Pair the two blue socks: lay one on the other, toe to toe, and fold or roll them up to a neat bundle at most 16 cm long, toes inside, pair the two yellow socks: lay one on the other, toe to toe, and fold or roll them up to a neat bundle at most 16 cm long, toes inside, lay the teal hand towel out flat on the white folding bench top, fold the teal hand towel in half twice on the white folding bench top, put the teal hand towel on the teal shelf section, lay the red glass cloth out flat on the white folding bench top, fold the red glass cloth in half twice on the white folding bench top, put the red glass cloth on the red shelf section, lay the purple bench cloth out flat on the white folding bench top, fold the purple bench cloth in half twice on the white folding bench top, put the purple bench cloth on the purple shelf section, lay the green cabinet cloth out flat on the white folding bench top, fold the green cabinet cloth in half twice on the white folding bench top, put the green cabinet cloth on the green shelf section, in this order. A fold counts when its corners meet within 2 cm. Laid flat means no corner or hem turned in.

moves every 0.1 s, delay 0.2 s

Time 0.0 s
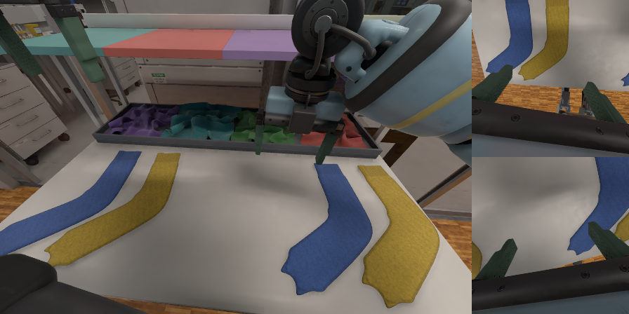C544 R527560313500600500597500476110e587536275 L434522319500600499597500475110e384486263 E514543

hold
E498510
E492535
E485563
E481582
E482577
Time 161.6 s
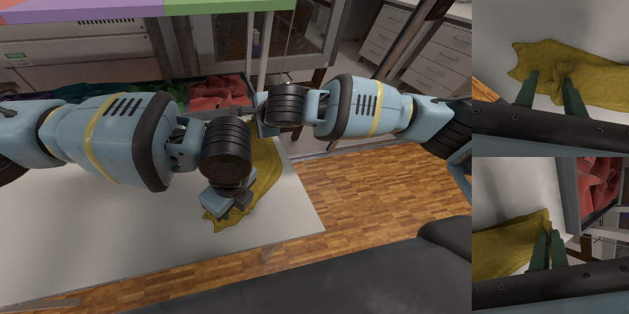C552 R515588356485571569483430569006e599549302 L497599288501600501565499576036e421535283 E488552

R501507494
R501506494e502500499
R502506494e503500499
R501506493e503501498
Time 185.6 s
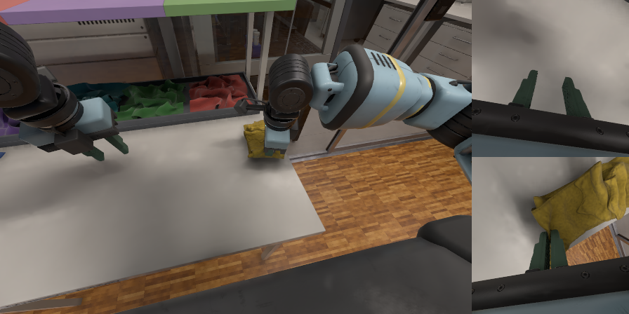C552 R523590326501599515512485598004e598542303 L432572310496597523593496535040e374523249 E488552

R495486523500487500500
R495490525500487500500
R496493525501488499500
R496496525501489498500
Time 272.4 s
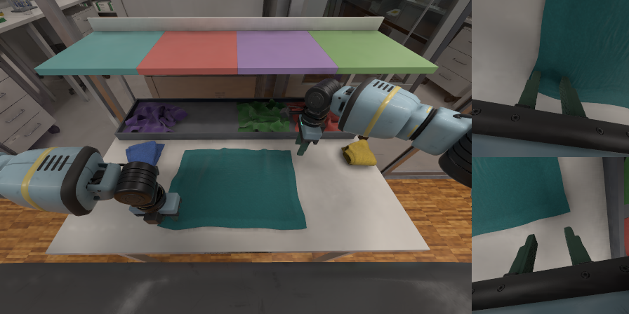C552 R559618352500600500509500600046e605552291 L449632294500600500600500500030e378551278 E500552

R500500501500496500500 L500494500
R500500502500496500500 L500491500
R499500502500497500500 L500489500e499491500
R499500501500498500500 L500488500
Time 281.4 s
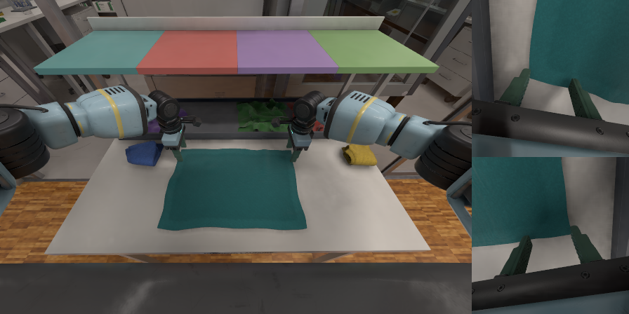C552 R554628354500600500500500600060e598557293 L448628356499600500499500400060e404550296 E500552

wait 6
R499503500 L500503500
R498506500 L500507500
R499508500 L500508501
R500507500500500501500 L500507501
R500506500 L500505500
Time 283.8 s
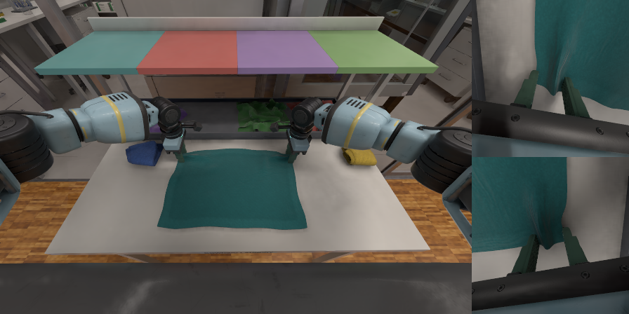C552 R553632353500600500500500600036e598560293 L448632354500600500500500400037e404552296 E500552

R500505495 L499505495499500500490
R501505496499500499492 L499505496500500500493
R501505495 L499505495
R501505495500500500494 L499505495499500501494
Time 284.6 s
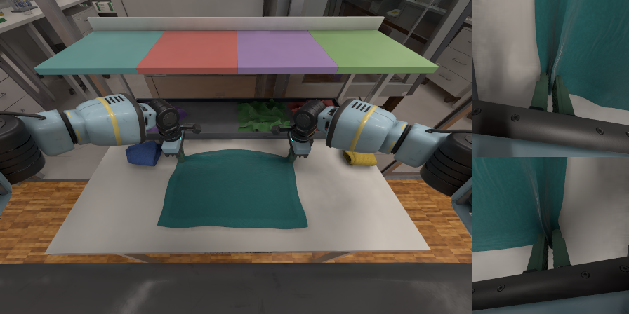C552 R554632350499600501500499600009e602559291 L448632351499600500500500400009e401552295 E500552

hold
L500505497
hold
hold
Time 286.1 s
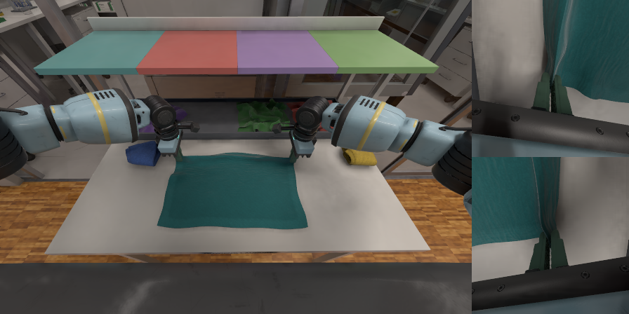C552 R553626346500600501500499600005e605556290 L448626347499600502500502400005e397547293 E500552

R499481481504500500500 L499481482504500500500
R499483478505500500500 L500483478505500500500
R499486477505500500500 L500486476506500500500
R499488477506500500500 L499488475506500500500
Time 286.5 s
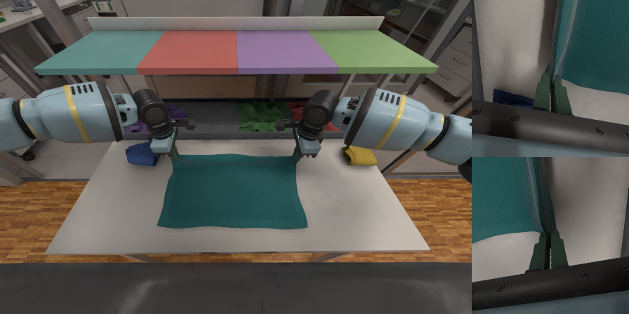C552 R553617340500600507500493600005e611551286 L448617341499600507500507400005e391542289 E500552

R499491475507500500500 L498492474506500500500e483492486
R499494474507500500500 L498494474507500500500
R499498473507500500500 L499497474508500500500
R498501474508500500500 L499501474508500500500
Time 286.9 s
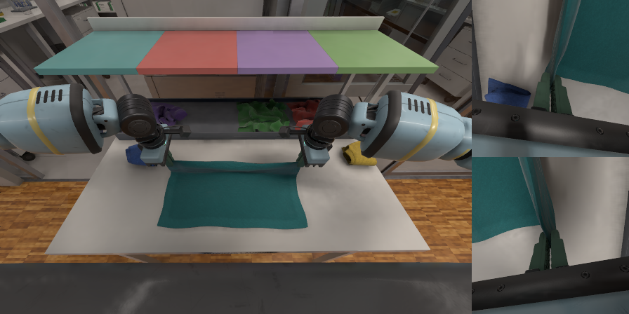C552 R553612330501599516500484599005e618549281 L447612331499599516500516401005e383539283 E500552

R498504474508500500500 L499504474508500500500
R499506475508500500500e509502490 L499506474508500500500
R500509476508500500500 L499509475508500500500
R499512478508499500500 L499513477508500500500
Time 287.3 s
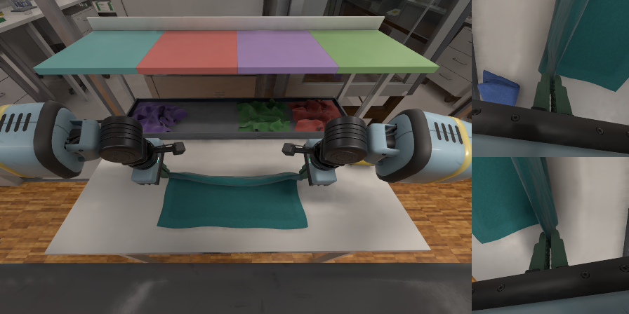C552 R552611318501596528500472596005e624550276 L447611319499596528500528404005e376539277 E500552

R499516481507500500500 L499516481507500500500
R499517484506500500500 L499518484506500500500
R499518488505500500500 L499518488505500500500
R499518491504500500500 L499518491504500500500e500510500
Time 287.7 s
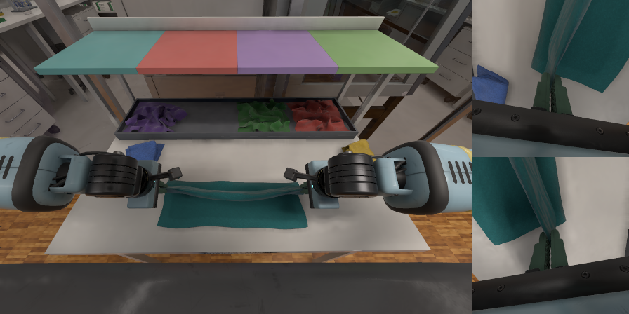C552 R551616309500592538500462592005e626554272 L446616309500592539500539408005e373544273 E500552

R500518494503500500500 L500517494503500500500e502509501
R500518495503500500500 L500517495503500500500
R500513497 L500513496
R500510497 L500510497501500500500
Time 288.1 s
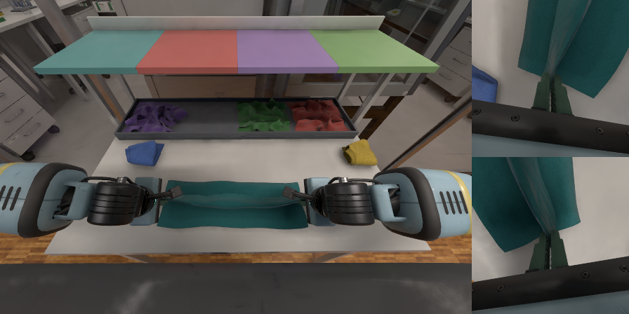C552 R551624304501590544500456590005e626559271 L446624305500590544500544410005e373549273 E500552

R500504499501500500500
R500502500
hold
hold
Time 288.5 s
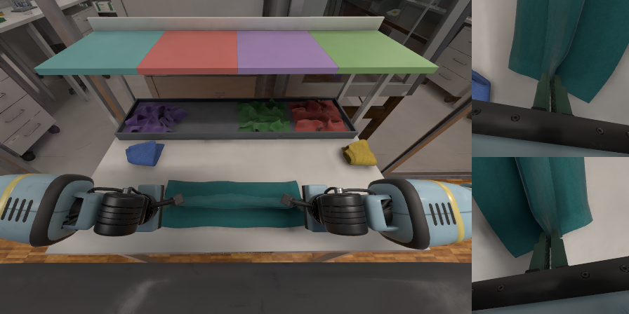C552 R551629303500589546500454589005e626562270 L446628304500589546500546411005e373552273 E500552

R500499500498500500514 L500500500498500500515
R500499500495500500512 L500500500495500500512
R500500500491500500500 L500500500492501500500
R500500500489500500508 L499499499489501500508
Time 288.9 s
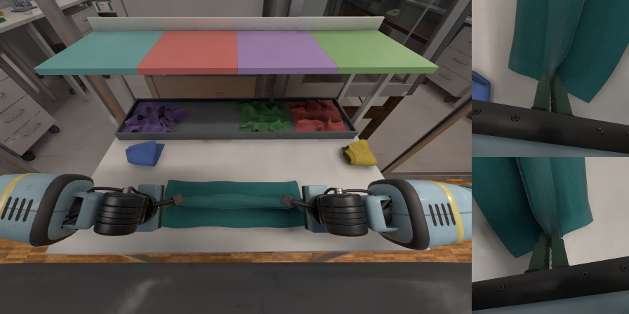C552 R551629303500589545500455589012e626562270 L446628304500589545500545411008e373552273 E500552

R500499499488500500500 L500499498487500500500
R500497499487500500521 L500498499487500501519
R501497499486500500500 L500498499486500500500
R500497499485500500519e495490508 L500497499485500500519
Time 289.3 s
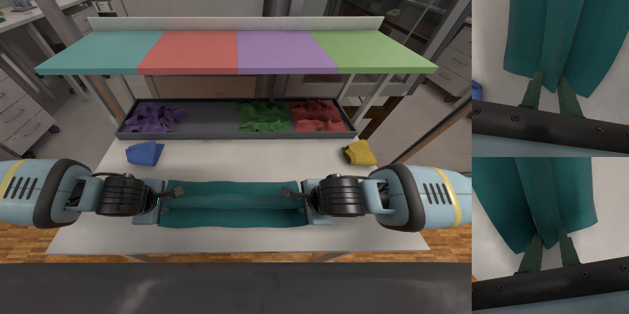C552 R551628303500595531500469595024e625560272 L446628304500595531499531405025e374549274 E500552

R500497499484500500500 L500497499484500500500
R500497499484500500519 L500496500484500500519
R500497499485500500500 L500497500485500500500e508494509
R499496500486500500519 L500497499486500500519
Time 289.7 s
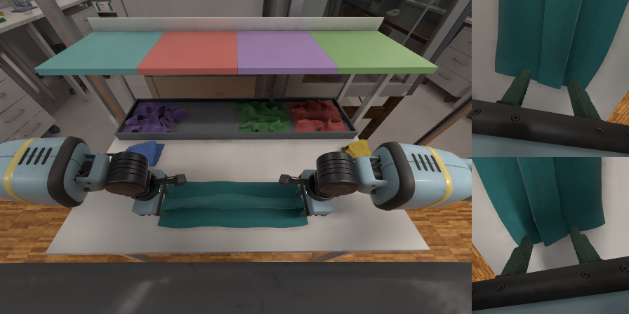C552 R551627303500600509500491600057e623556275 L446627304499600509499509400058e376546277 E500552

R499497500489500500500 L500497499489500500500
R500498500493500500500 L500497500493500500500
R500499499496500500500 L501499499496500500500
hold
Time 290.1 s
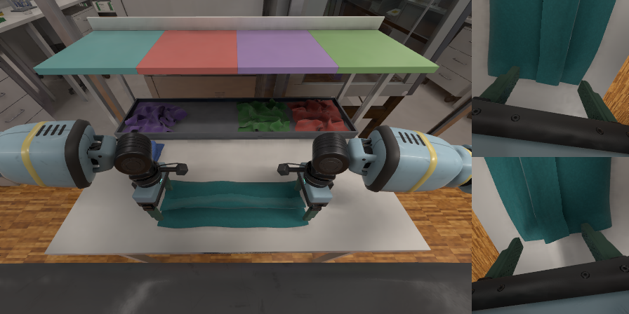C552 R551625302500599489500511599090e621555278 L446625303499599489499489401091e379543279 E500552

L500500500
hold
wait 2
R500501503501500500495 L500500503501500500494
R501501508501500500489 L500501507502500500489
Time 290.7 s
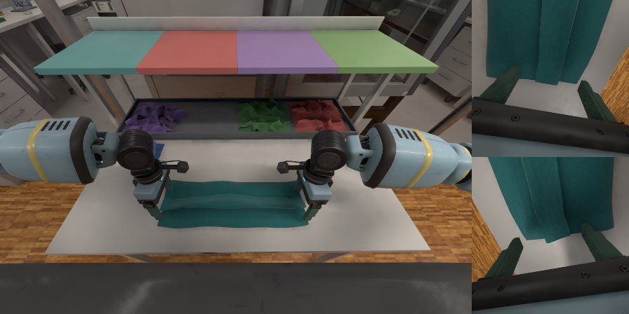C552 R551625302500599486500514599090e620555278 L446625303499599486499486401091e380544280 E500552

R501500513502500500500 L500501513502500500500
R500500518503500500495 L500500518502500500495
R500500521504500500500 L500500521503500500500
R500500522504500500495e494496506 L500501521504500500495
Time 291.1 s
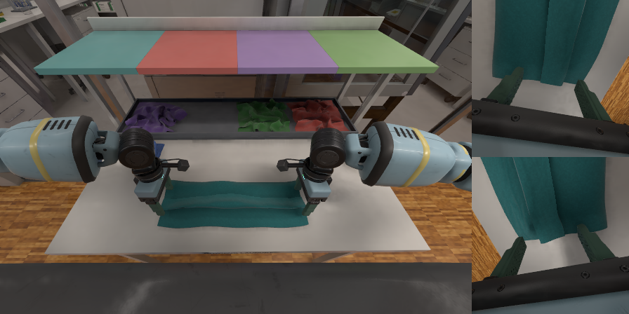C552 R551625305500599487500513599079e620555279 L446625306499599488499488401080e380544281 E500552

R500500522503500500500 L500500521504500500500
R500500520503500500495 L500500519503500500495
R500501515503500500500 L500500515502500500500e505497505
R499501510 L500501510502500500500
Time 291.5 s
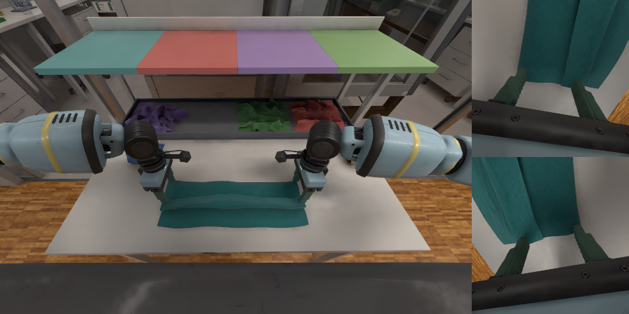C552 R551625315500600492500508600069e617554281 L446625315499600492499492400070e383544283 E500552

R500502505 L500502505
R500504502 L500504501
R500509500 L500508500
R500511499 L500511500
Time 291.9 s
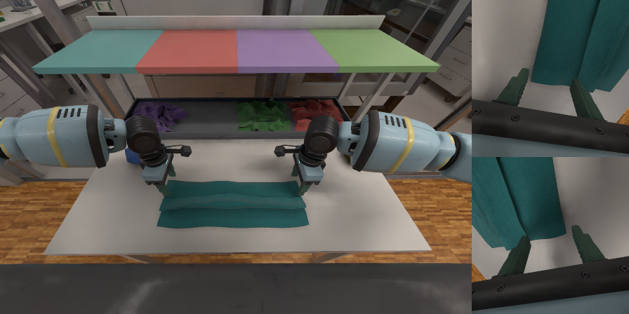C552 R551625319500600495500505600064e616554282 L446625319499600495499495400065e384543284 E500552

R500511499 L500512500
R500511500 L500511500
R500508500 L500508500
R500506500 L500506500
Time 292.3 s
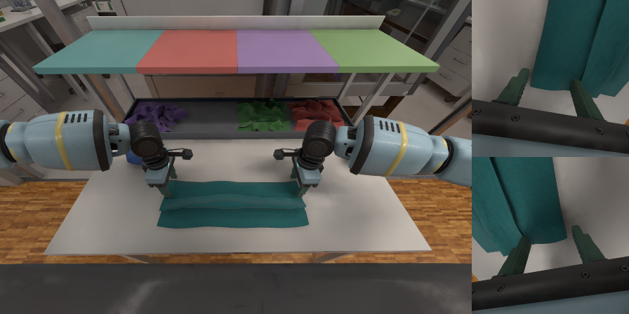C552 R551629319500600495500505600064e615557282 L446629319499600495499495400065e385545284 E500552

R500505500 L500504500
hold
hold
R501506498501500500492 L500504498500500500492
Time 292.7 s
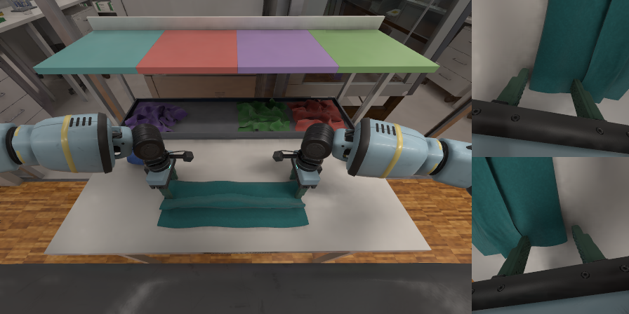C552 R551631319500600494500506600064e615558283 L446631320499600495499495400065e385546285 E500552

R501507497501500500484 L500504497500500500484
R501507497 L500504496
R501508498502501499490 L499505498501499501490
R501508496 L499505496
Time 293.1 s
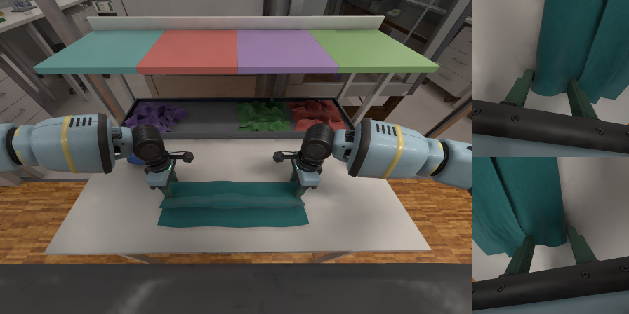C552 R551631319500600494500506600049e615558283 L446631319500600494499494400049e385547285 E500552

R501508496502500499490 L499505497501500500490
R501508495e501499498 L499505496
R501508497501500500492 L499505497501500500492
R501508496 L499505496
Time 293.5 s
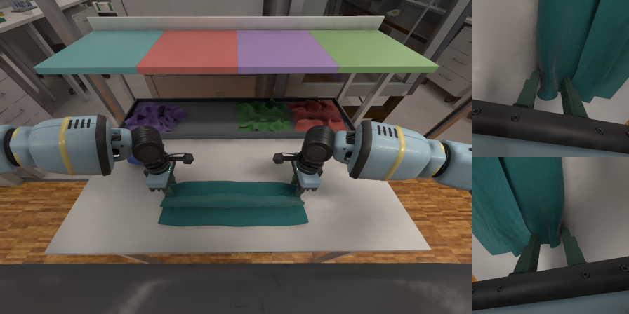C552 R551631317500600494500506600030e616558282 L446631317499600494500494400031e384547284 E500552

R501508496501501500490 L500505496500500501492
R501508495 L500506495
R501509496501500499492 L499506496500500500492
R501509495 L499506494
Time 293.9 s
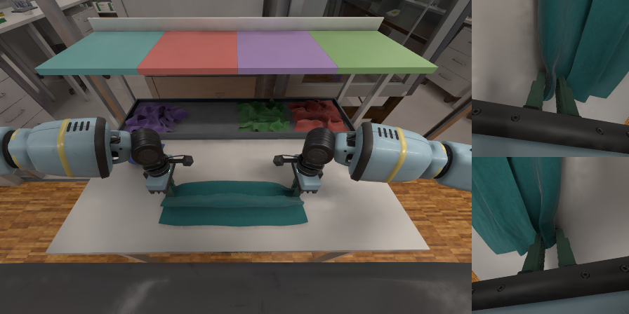C552 R551632316500600495500505600016e616558282 L446632316499600495500495400016e384547284 E500552

R501509496500500499495 L499506495500500500495
R502509495 L499506494500500500495
R502509494 L499506495
L499506495499500501500
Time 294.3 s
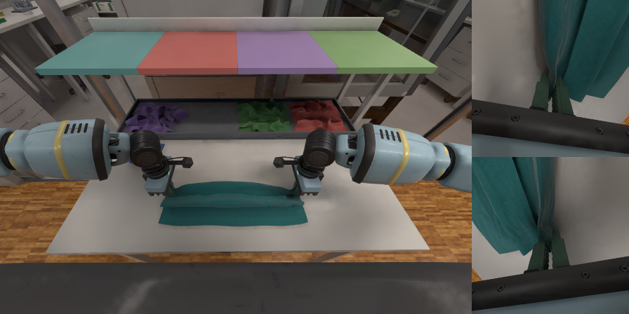C552 R551632314500600495500505600007e617558281 L446632315500600495499495400007e383547284 E500552

hold
hold
hold
hold
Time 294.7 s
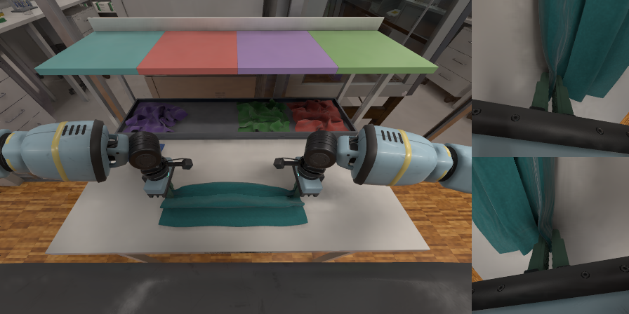C552 R551631313500600496500504600007e617558281 L446632313500600496500496400007e383547283 E500552

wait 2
R501506496 L499503498
R501503496500500499500 L499500497
R502497496 L499494497501500501500
R502491496501501500500 L499488498
R501484497502501500500 L499482498501500500500
R500481498 L500480498501500500500
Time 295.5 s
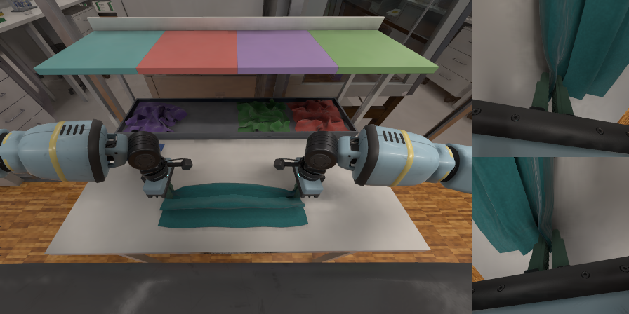C552 R551631312500600496500504600007e618557280 L446630312499600496499496400007e382546282 E500552

R500480498501500499500 L500480498502500500500
R500481497502500500500 L499481497502501501500e496487497
R500480497502500500500e505489498 L499481497502500500500
R501479495502500500500e504487498 L500479495502500500500
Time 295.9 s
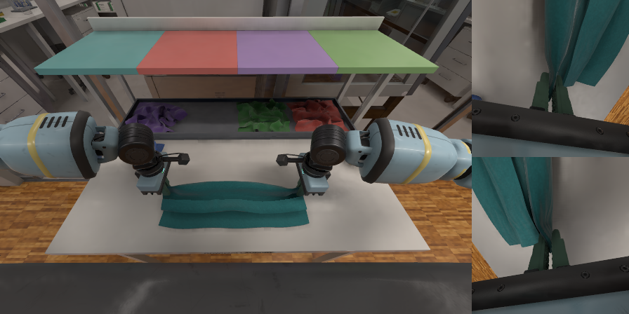C552 R551623311501600498501502600006e620554279 L446622312499600498499498400007e380543280 E500552

R500477494503500500500 L500477495503500500500
R500477493503500500500 L500477493
R500475492503500500500 L500475493503500500500
R500476492502500499500 L500476493503500500500
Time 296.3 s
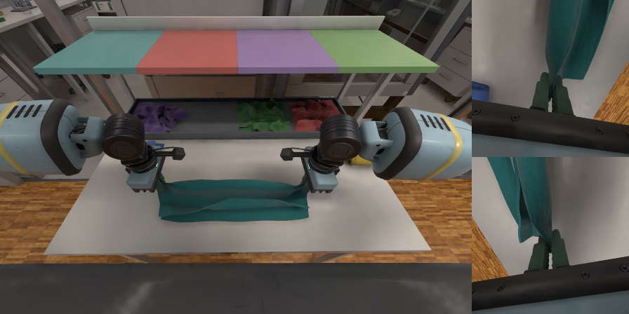C552 R551613309500600502500498600006e622549278 L446613310499600502499502400007e378537278 E500552

R500479492502500499500 L500478493503500500500
R500481494502500500500 L500481494
R500486496502500500500 L500487495501500501500
R500491498 L500491497501500501500
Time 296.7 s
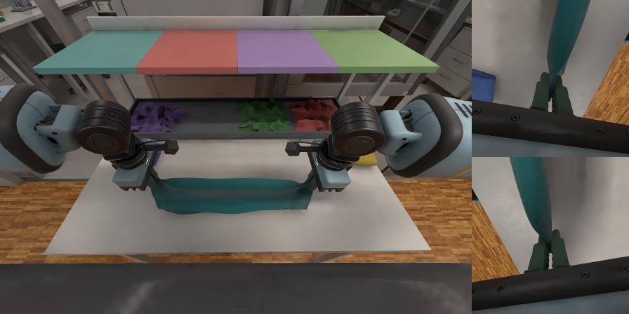C552 R551603306501600506500494600006e624544276 L446602307499600506499506400007e375533275 E500552

hold
R500499499 L500499500
hold
hold
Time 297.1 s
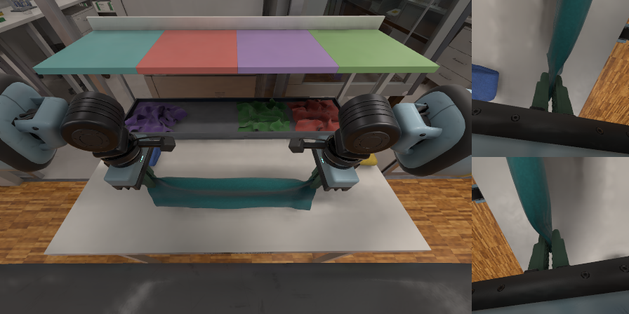C552 R551598304501600508500492600006e624543276 L446598305498600508499508400007e375531274 E500552

hold
hold
hold
hold
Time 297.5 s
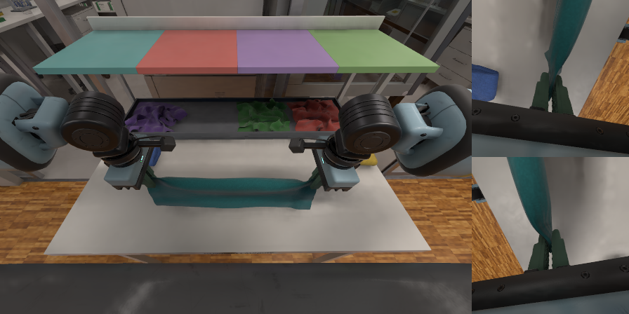C552 R551598304501600508500492600006e624543276 L446598305498600507499507400007e375531274 E500552

hold
hold
hold
hold
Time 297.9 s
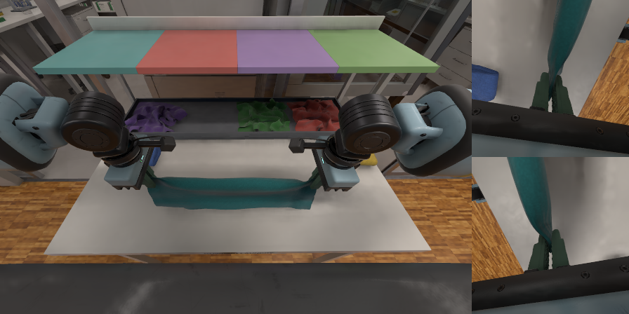C552 R551598304501600508500492600006e624543275 L446598305498600507499507400007e375531274 E500552

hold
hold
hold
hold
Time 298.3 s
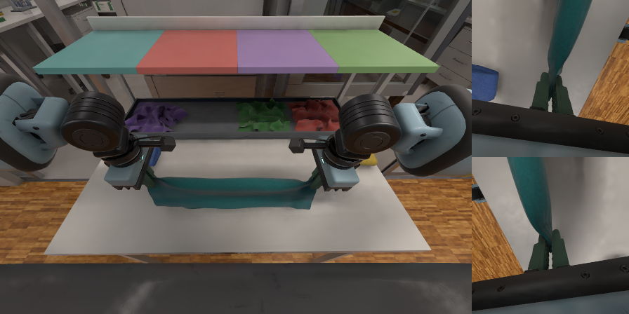C552 R551598304501600508500492600006e624543276 L446598305498600507499507400007e375531274 E500552

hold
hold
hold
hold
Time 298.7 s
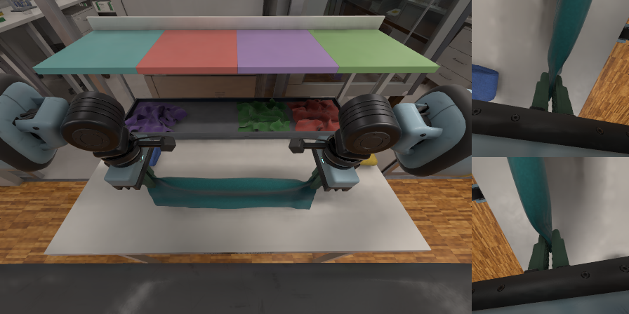C552 R551598304501600508500492600006e624543276 L446598305498600507499507400007e375531274 E500552

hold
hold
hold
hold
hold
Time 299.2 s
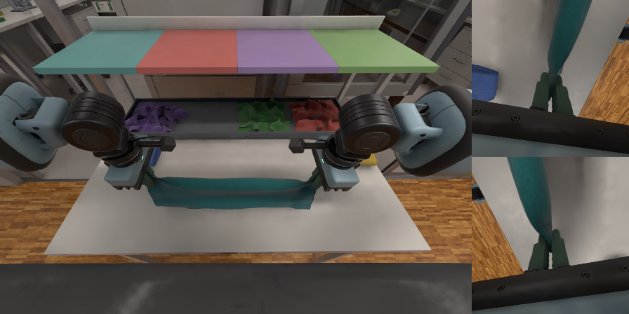C552 R551598304501600508500492600006e624543276 L446598305498600507499507400007e375531274 E500552

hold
R500503502499500500500 L500503501
R500507504498500500500 L500507503498500499500
R499512507497500501500 L500512506496500499500
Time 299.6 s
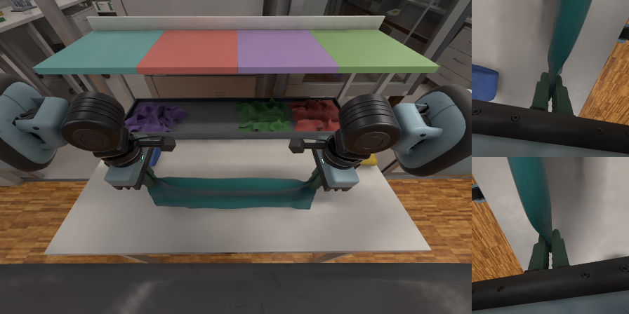C552 R551598304501600508500492600006e624543276 L446598305498600507499507400007e375531274 E500552

R499514510496500501500 L500515509496500500500e504503506
R500515512496500500500 L500517511497500500500
R501515513497500500500 L500516512498500500500
R500514514 L500514514
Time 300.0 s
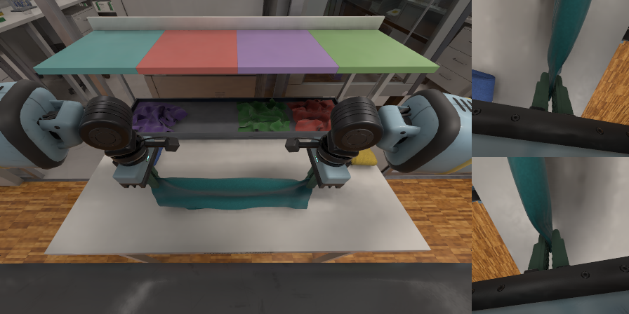C552 R551604308500600503500497600006e623545277 L446604308499600502499502400007e376533276 E500552

R500512516 L500512516
R501511518 L500511518
R501510521e492501507 L500510520
R500510521 L501509521
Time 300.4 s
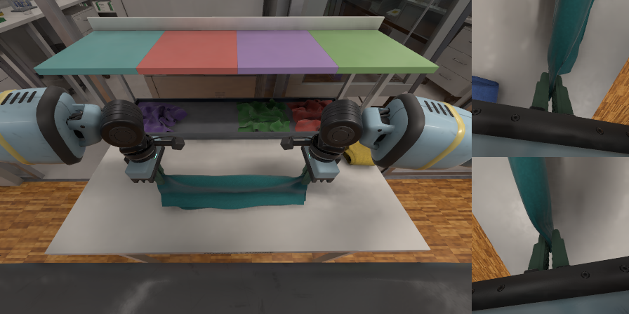C552 R551610314500600500500500600006e620548279 L446610315499600501499501400007e379536279 E500552

R500509519 L500509520
R500509518 L500509518
R500509518 L500509517500500500500e508502507
R499510517 L500510517e509502507
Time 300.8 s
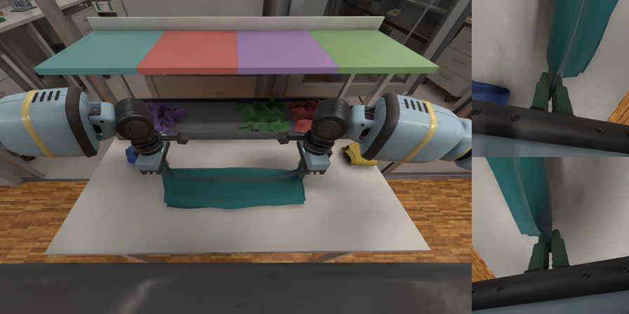C552 R551614323500600500500500600006e617549282 L446614323499600501500501400007e383538282 E500552

R500510516 L499509517
R500508515 L499509515
R500508512 L500508513
R500505510 L500505510
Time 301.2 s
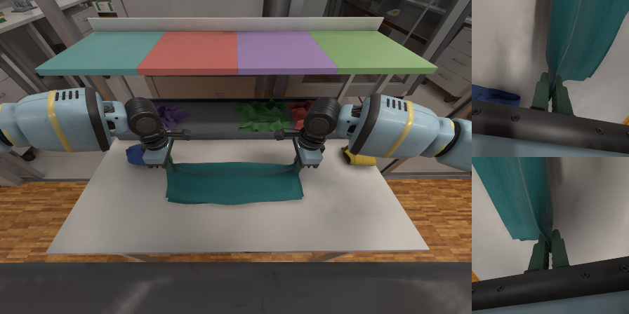C552 R551619331500600500500500600006e613551285 L446618331499600500499500400007e386540286 E500552

R500503507 L500503506
L500501503
L500500501
R501500500
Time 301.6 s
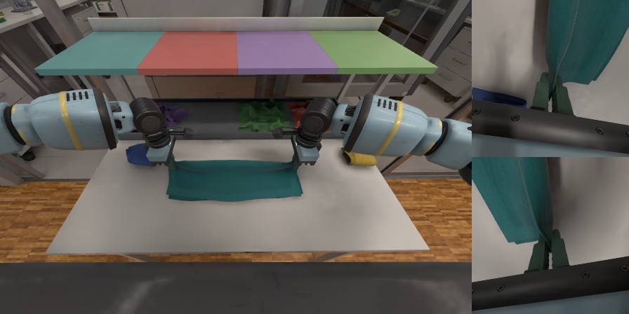C552 R551621334500600501500499600006e611553286 L446621334499600500499500400007e389542287 E500552

hold
hold
R500500500
hold
